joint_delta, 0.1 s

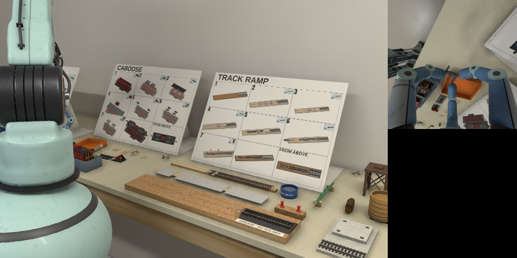R joints -55 37 100 -6 40 54, 294 427 76, 1 1 -100, 100 10 1, 28, tips 0 -23 132, 19 11 133, -18 10 132. Torso joints 315. Base. Camera -399 -697 451, 76 58 -29, 60 -80 -2

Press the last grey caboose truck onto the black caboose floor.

R529440595501468488485t500504498i494497497m505497498 B500500500
